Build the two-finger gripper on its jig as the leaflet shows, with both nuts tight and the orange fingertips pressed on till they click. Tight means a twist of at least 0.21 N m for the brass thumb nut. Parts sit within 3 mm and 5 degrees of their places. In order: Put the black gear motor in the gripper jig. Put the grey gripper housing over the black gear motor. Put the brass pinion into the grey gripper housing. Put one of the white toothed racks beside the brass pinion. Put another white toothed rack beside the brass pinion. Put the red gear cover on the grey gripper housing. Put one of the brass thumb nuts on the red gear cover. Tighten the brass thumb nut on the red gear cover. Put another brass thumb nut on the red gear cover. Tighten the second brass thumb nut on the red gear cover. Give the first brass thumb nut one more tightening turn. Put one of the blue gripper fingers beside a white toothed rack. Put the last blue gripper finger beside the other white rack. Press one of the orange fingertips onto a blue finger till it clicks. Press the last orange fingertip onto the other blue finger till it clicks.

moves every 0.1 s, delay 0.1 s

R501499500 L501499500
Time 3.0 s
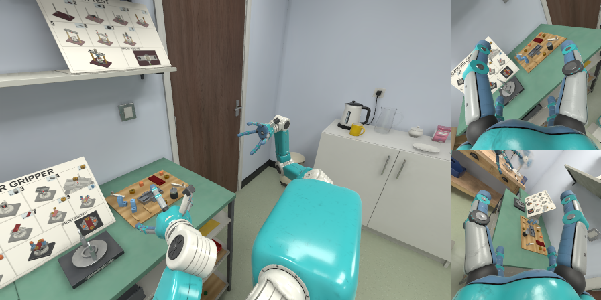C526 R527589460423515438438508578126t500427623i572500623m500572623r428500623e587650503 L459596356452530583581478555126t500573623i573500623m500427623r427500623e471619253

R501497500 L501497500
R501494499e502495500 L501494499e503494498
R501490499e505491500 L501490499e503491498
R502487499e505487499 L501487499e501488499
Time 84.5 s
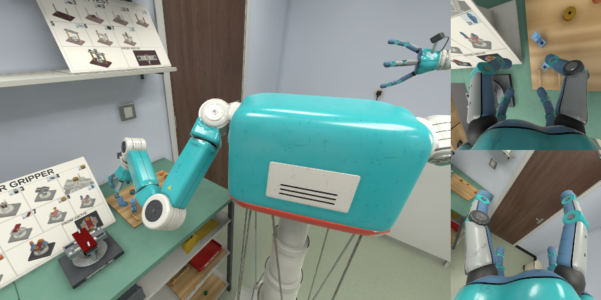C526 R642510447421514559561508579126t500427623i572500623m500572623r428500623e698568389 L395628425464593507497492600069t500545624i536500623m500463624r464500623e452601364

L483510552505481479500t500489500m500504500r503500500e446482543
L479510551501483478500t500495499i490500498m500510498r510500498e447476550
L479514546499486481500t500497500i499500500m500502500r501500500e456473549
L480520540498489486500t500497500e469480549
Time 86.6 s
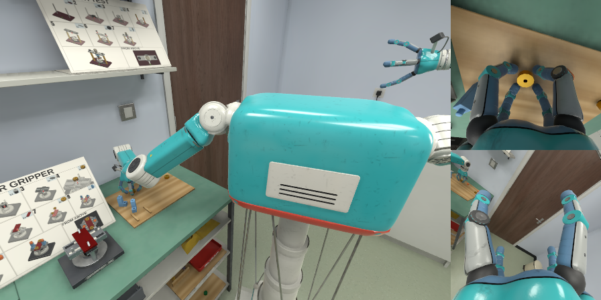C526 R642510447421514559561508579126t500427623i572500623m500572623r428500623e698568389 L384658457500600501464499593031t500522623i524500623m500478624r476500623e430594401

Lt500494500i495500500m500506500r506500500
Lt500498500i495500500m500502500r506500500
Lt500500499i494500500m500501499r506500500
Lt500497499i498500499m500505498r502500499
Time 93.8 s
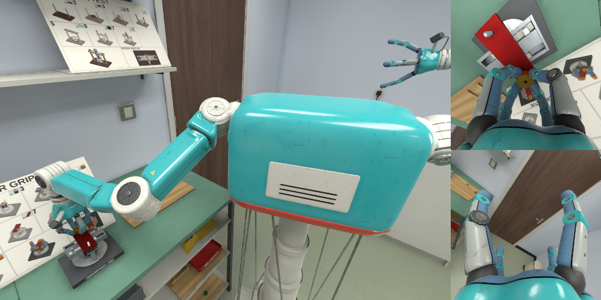C526 R642510447421514559561508579126t500427623i572500623m500572623r428500623e698568389 L376635375499600500436500423021t500516623i518500622m500482623r483500622e444580350

L501500499500555499500e500500500
L501500499500554500500e502502500
L501500499500555500500e502500499
L501500498500554500500e501501500
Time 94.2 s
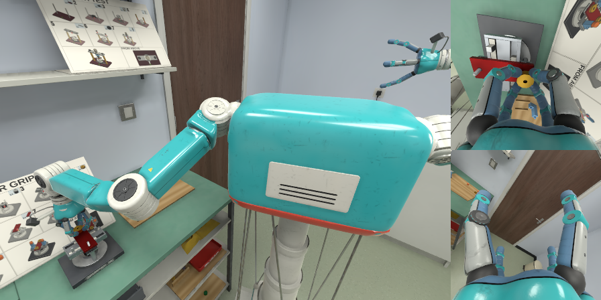C526 R642510447421514559561508579126t500427623i572500623m500572623r428500623e698568389 L376635375500600501400500496021t500516623i518500622m500482623r483500622e444580350

L501500498499555500500e501501500
L501500498499555500500e502502500
L501500498500554500500e501500499
L501500498500554500500e501501499
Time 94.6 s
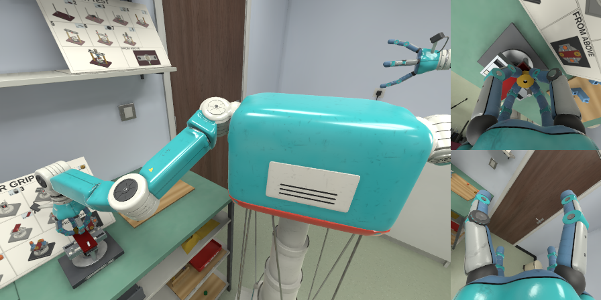C526 R642510447421515559561508579126t500427623i572500623m500572623r428500623e698568389 L376635375500600501430499571021t500516623i518500622m500482623r483500622e444581350

L501500498500555500500e501500499
L500499498500555500500e501501500
L500499497500554500500e501500500
L500500498500554500500e501501500
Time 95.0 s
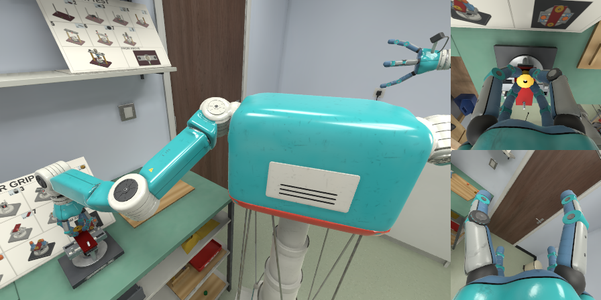C526 R642510447421514559561508579126t500427623i572500623m500572623r428500623e698568389 L376635375500600501507499600021t500516623i518500622m500482623r483500622e444581350

L500500498499554500500e500500500
L500499498499555500500e500501500
L499499498500555500500e500499499
L499499498500554500500
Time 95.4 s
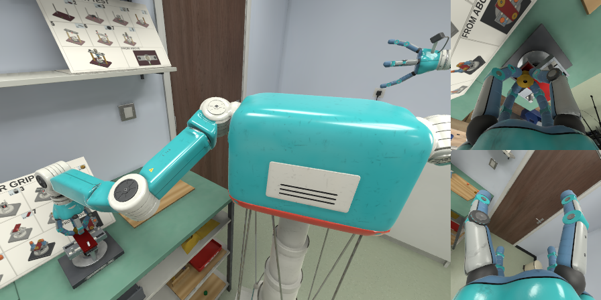C526 R642510447421514559561508579126t500427623i572500623m500572623r428500623e698568389 L376635375500600501578500563021t500516623i518500622m500482623r483500622e444580350

L499499498500547500500e499491496
L499499499500538500500
L499499499500522500500
L500499499500507500500
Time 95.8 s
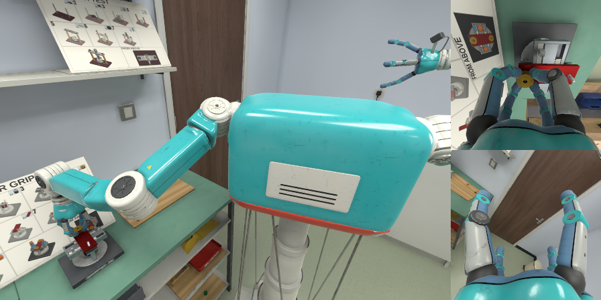C526 R642510447421514559561508579126t500427623i572500623m500572623r428500623e698568389 L376635375500600501600500503021t500516623i518500622m500482623r483500622e443577348

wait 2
Lt500489495i486500494m500516493r515500493
Lt500499500i499500500m500501500r501500500
L499500499500499500500t500501500i501500500m500499500r499500500
L499500499500495500500t500502499i502500499m500498499r498500499
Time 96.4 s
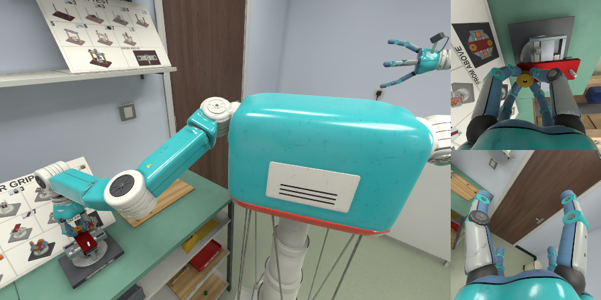C526 R642510447421514559561508579126t500427623i572500623m500572623r428500623e698568389 L376635375500600501600500501024t500518624i520500623m500480624r482500623e443577348

L500500500500476500500t500503499i503500499m500497499r497500499e502507503
L500500500500456500500t500505500i504500500m500495500r494500500
L500499500500447500500t500505500i504500500m500496500r495500501e502514507
L500499500500444500500t500503500i501500500m500498500
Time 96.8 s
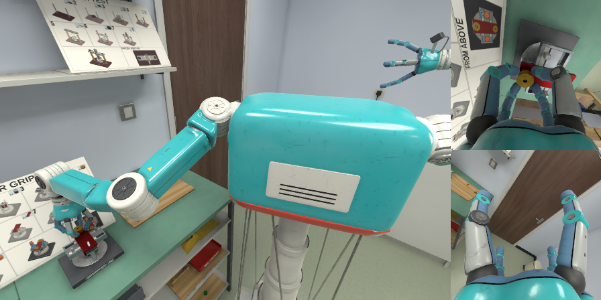C526 R642510447421514559561508579126t500427623i572500623m500572623r428500623e698568389 L376635375500600501584500554033t500523623i524500623m500476623r478500623e444581350

L500499501500445500500e502514508
L500499501500445500500
L500499500500444500500e501514510
L500498500500444500500
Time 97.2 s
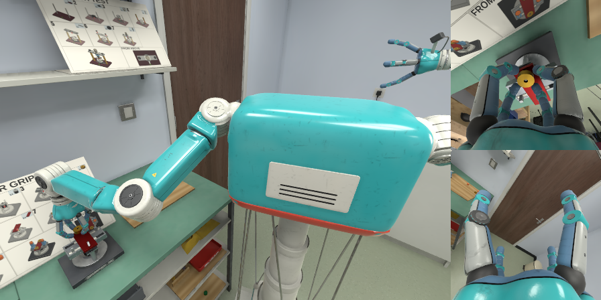C526 R642510447421514559561508579126t500427623i572500623m500572623r428500623e698568389 L376635375500600501515499599035t500524623i524500623m500476623r477500623e445587354

L500499500500445500500e501514512
L500499500500445499500
L500500500500444499500e500507507
L500499500499445500500e500502501
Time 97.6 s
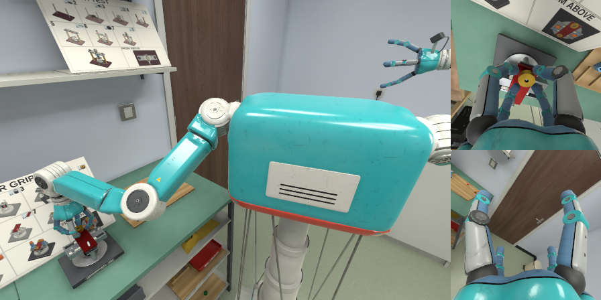C526 R642510447421515559561508579126t500427623i572500623m500572623r428500623e698568389 L376635375500600501435499576035t500524623i524500623m500476623r477500623e446591358

L500498500499445500500e500501501
L500499500500444500500e500500501
L500499500500444500500e500501501
L500499500500445500500e500502502
